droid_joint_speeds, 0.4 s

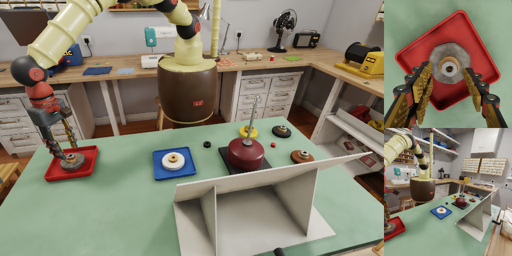R joints 53 53 16 56 0 55 75, 491 -620 83, 0 0 -100, -79 62 0, 49. Torso joints 255. Base. Camera 1150 -379 547, -77 28 -57, 33 94 0

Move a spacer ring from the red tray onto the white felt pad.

[0.00, 0.04, 0.03, 0.00, 0.00, -0.07, 0.00, 0.63, 0.000, 0.000, 0.000, 0.000]
